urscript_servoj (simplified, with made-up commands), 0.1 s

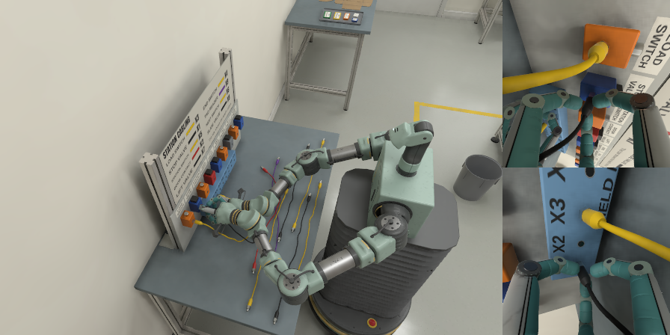R joints 72 -11 -94 54 22 -68 -47, 731 151 47, 93 12 -35, -37 37 -85, 18, tips 0 -19 132, 13 8 130, -14 8 131. L joints 76 47 -82 98 26 -47 -56, 729 219 164, 94 -21 -27, 34 57 75, 17, tips 0 18 132, 13 -8 131, -15 -8 131. Torso joints 279. Base. Camera 265 911 1299, 23 -62 -75, -95 -31 -3
right: servoj([1.2540, -0.1941, -1.6346, 0.9423, 0.3844, -1.1953, -0.8204])
right: rq_move(224)
right: set_thumb([0.000, -0.019, 0.132])
right: set_index([0.013, 0.008, 0.130])
right: set_middle([-0.014, 0.008, 0.131])
left: servoj([1.3235, 0.8180, -1.4283, 1.7155, 0.4501, -0.8257, -0.9810])
left: rq_move(224)
left: set_thumb([0.000, 0.018, 0.132])
left: set_index([0.013, -0.008, 0.131])
left: set_middle([-0.015, -0.008, 0.131])
set_torso([0.279])
set_base([0.000, 0.000, 0.0000])

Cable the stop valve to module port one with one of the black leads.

right: servoj([1.2576, -0.1731, -1.6179, 1.0033, 0.4260, -1.2335, -0.8344])
right: set_thumb([0.000, -0.019, 0.131])
right: set_index([0.012, 0.007, 0.130])
left: servoj([1.3386, 0.8366, -1.4417, 1.7359, 0.4804, -0.8134, -1.0003])
left: set_index([0.012, -0.007, 0.131])
left: set_middle([-0.014, -0.007, 0.131])
set_base([0.000, 0.000, 0.0001])
